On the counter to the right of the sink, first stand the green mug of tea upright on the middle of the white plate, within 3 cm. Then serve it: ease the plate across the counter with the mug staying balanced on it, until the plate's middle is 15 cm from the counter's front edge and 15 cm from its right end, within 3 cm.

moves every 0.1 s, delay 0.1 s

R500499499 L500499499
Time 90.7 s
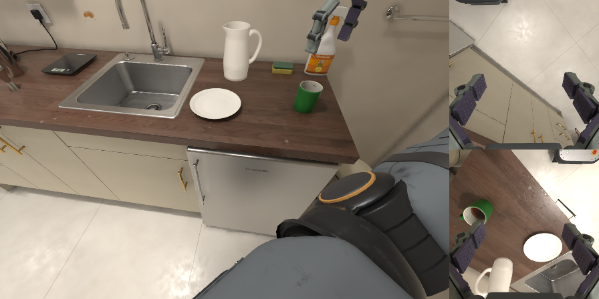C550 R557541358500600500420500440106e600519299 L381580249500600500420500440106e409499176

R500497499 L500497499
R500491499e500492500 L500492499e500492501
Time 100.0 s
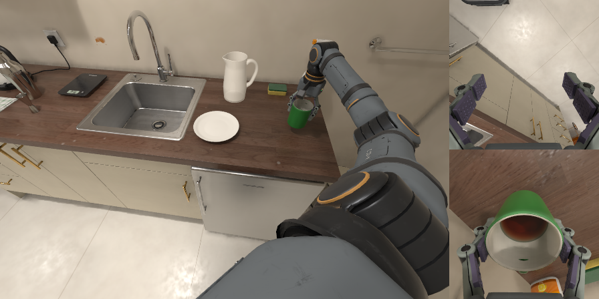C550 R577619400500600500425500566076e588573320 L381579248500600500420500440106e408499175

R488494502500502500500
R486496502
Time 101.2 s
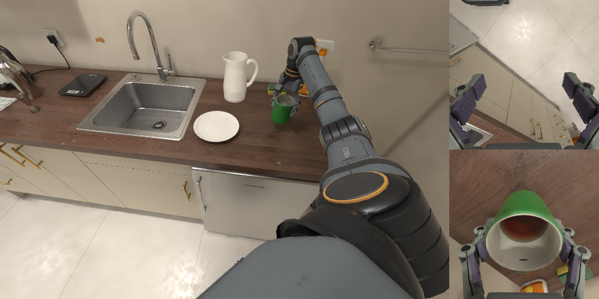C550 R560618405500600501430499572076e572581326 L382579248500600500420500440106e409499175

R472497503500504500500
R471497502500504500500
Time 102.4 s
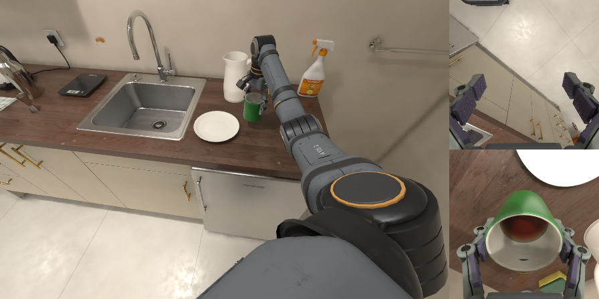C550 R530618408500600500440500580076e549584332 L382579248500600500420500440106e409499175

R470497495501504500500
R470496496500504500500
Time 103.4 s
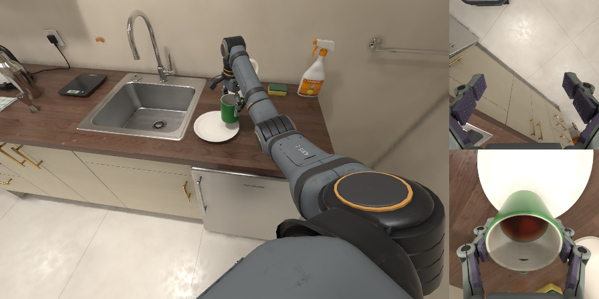C550 R506618405500600500449499586076e533584331 L382580248500600500420500440106e409499175

R480499494501503500500
R482500493
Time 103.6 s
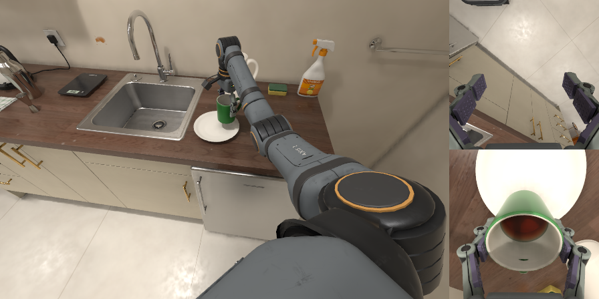C550 R503618405500600500450499587076e530584331 L382580248500600500420500440106e409499174

R483501493500502500500
R485503494500502500500
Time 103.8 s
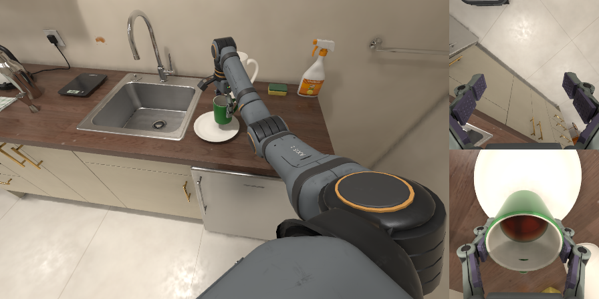C550 R499618404500600501452499588076e529584331 L382580248500600500420500440106e409499174

R486504494
R488504494500502500500
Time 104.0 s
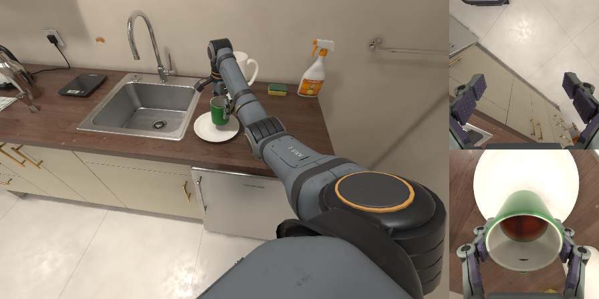C550 R497619403500600501453499588076e527585330 L382580248500600500420500440106e409499175

R491503495
R493503495
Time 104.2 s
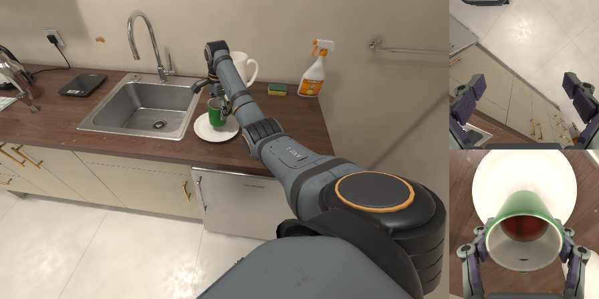C550 R494620402500600501453499588076e526585330 L382580248500600500420500440106e409499174

R495502496
R497502497
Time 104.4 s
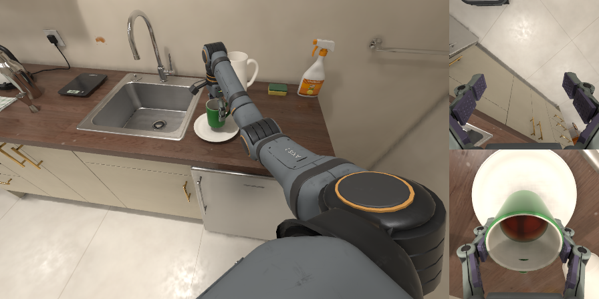C550 R493621402500600500454500589076e525585329 L382580248500600500420500440106e409499174

R499501498
R500501499
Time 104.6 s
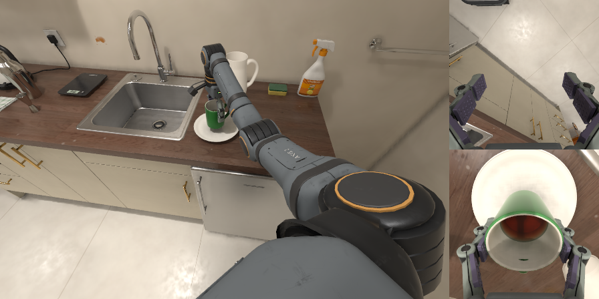C550 R492622401500600501454500589076e524586329 L382580248500600500420500440106e409499174

hold
hold
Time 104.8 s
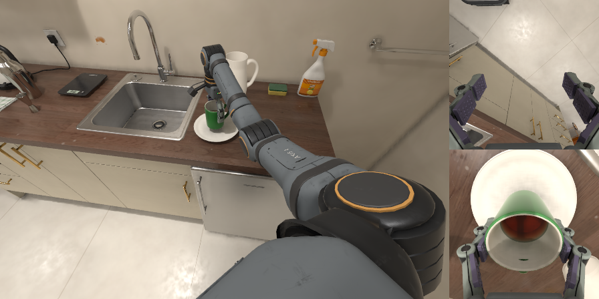C550 R492623401500600501454500589076e524586329 L382580248500600500420500440106e409499174

R501497498
hold
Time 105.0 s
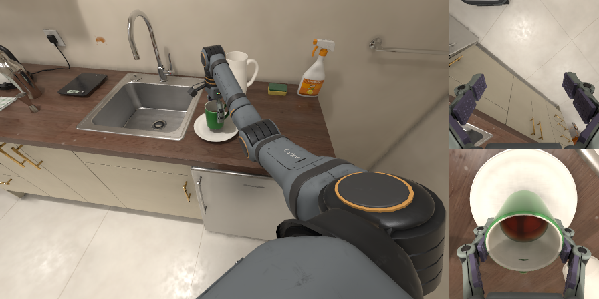C550 R492623402500600500454500589076e524586329 L382580248500600500420500440106e409499174

hold
hold
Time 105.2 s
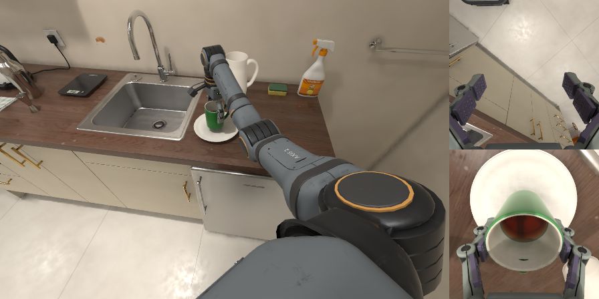C550 R492623401500600501454500589076e524586329 L382580248500600500420500440106e409499174

hold
hold
